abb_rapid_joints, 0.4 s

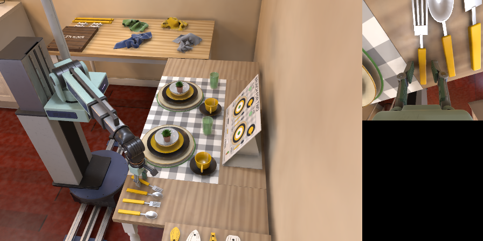R joints 43 84 76 76 0 -84 -20, 499 -413 17, 0 0 -100, -38 -93 0, 40. Torso joints 599. Camera 855 -1214 1181, -13 72 -68, 99 14 -4
MoveAbsJ [42.6,83.9,76.3,76.3,0.0,-83.6,-20.3], vmax, fine, tool0;
g_MoveTo 39.8;
Set_torso [599.3];

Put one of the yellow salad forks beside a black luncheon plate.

MoveAbsJ [42.6,83.9,76.2,76.3,0.0,-83.7,-20.3], vmax, fine, tool0;
g_MoveTo 0.0;
